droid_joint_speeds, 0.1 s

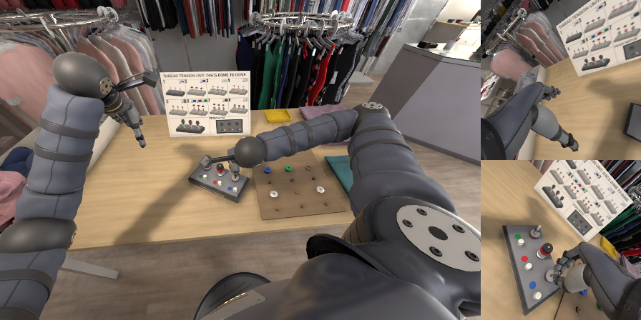R joints 83 55 -94 136 43 -91 97, 445 -190 86, 0 0 -100, 97 -25 0, 7, tips 15 35 124, 24 57 125, 6 58 124, -10 41 60, -21 40 54. L joints 67 6 -38 92 24 -111 41, 609 47 238, 0 0 -100, -100 0 0, 96, tips 15 12 123, 21 -106 124, 4 -106 125, -13 -107 122, -28 -104 102. Torso joints 651. Base. Camera 120 -37 541, 59 -32 -74, -47 -88 0

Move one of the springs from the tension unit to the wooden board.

[0.06, -0.01, 0.07, 0.01, 0.11, -0.06, -0.02, 1.00, 0.000, 0.000, 0.000, 0.000, 0.000, 0.000, 0.000, 0.000, 0.000, 0.000, 0.000, 0.000, 0.000, 0.000, 0.000, 0.00, 0.00, 0.00, 0.00, 0.00, 0.00, 0.00, 0.00, 0.000, 0.000, 0.000, 0.000, 0.000, 0.000, 0.000, 0.000, 0.000, 0.000, 0.000, 0.000, 0.000, 0.000, 0.000, 0.000, 0.000, 0.000, 0.00]
